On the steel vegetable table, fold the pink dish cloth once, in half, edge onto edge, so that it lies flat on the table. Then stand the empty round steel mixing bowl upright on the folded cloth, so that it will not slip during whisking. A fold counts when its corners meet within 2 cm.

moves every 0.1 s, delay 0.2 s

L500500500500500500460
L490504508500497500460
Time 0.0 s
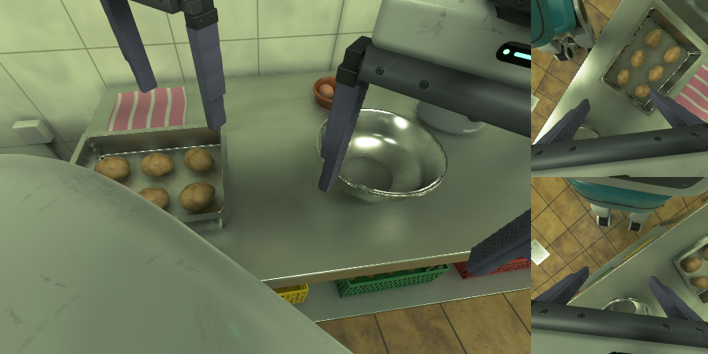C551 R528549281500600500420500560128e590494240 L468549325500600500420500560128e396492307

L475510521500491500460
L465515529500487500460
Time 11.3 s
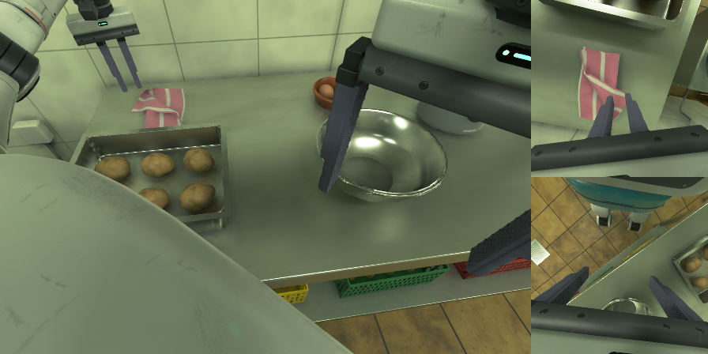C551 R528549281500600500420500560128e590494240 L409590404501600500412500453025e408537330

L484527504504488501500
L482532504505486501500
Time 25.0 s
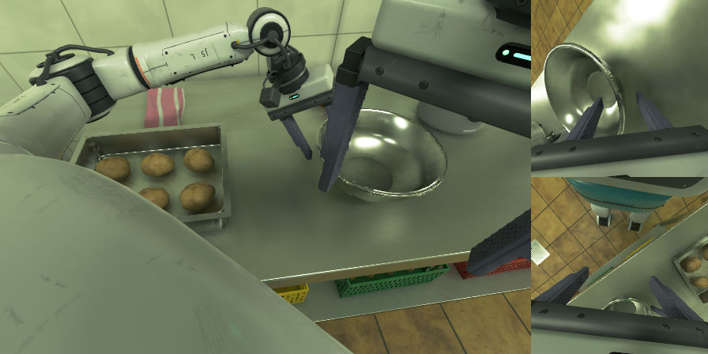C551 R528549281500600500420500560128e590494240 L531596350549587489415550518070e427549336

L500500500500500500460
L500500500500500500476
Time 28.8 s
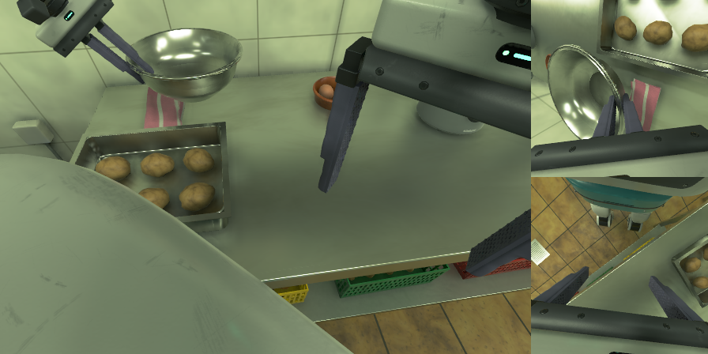C551 R528549281500600500420500560128e590494240 L430571384544586527426551457015e377521295

L460515516501491500500e500504501
L469523513501492500500e500505502
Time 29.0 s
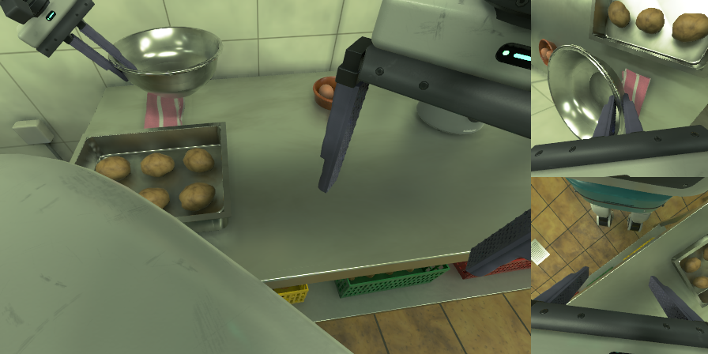C551 R528549281500600500420500560128e590494240 L419572388542586530430551450015e377521295

L483531508e499505499
L494533502
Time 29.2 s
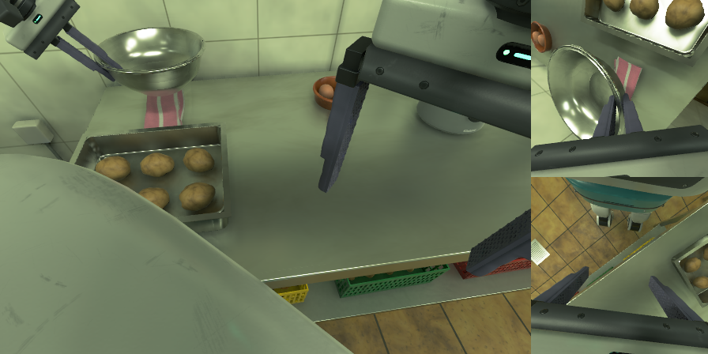C551 R528549281500600500420500560128e590494240 L409575392539586533434551445015e377522295

L500521500
L501506499
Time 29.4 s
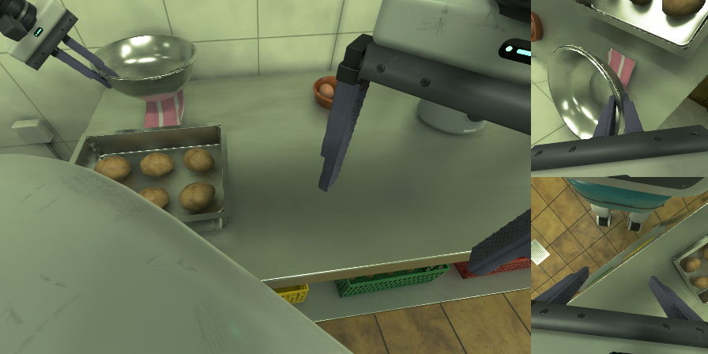C551 R528549281500600500420500560128e590494240 L405582394538586535436551443015e377523295

hold
hold
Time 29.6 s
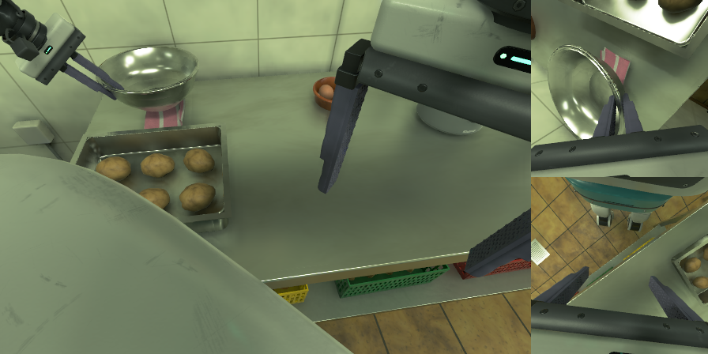C551 R528550281500600500420500560128e590494240 L405588394538586535435551443015e377524296

hold
hold
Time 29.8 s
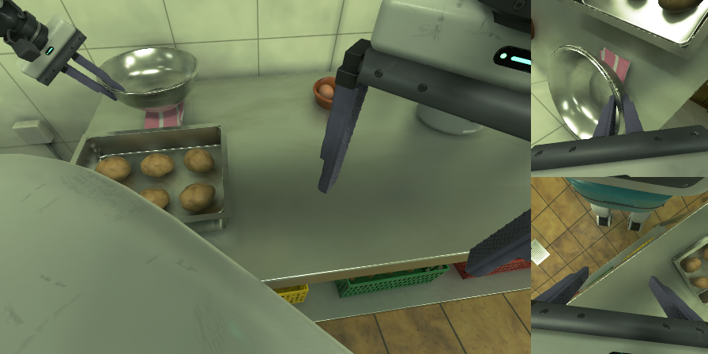C551 R528550281500600500420500560128e590494240 L405588394537586534435551443015e377524296

hold
L501498500502500499500
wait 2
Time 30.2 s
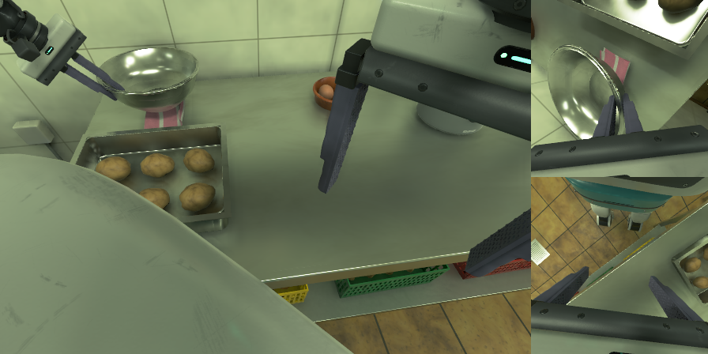C551 R528550281500600500420500560128e590494240 L405588394537586535435551443015e377524296

hold
L500502500
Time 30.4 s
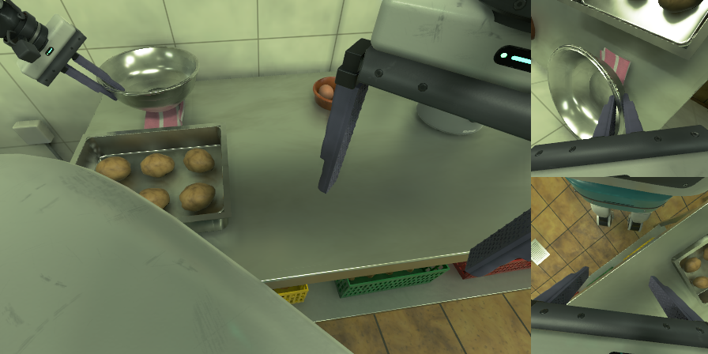C551 R528550281500600500420500560128e590494240 L405588394537586535435551444015e377524295

L500507500
L501509500501501499500
L501509500
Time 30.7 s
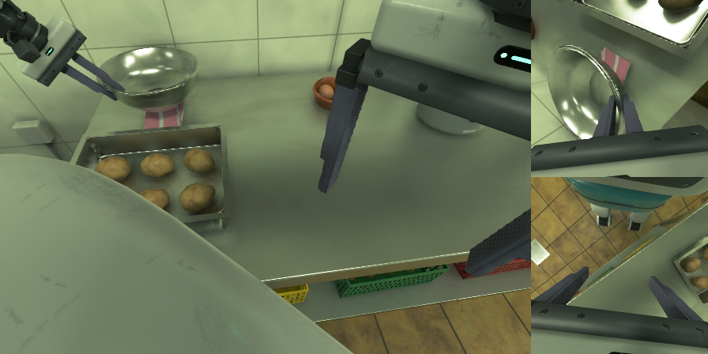C551 R528550281500600500420500560128e590494240 L405589394537586535435551444015e377524295

L500509501
L500509500
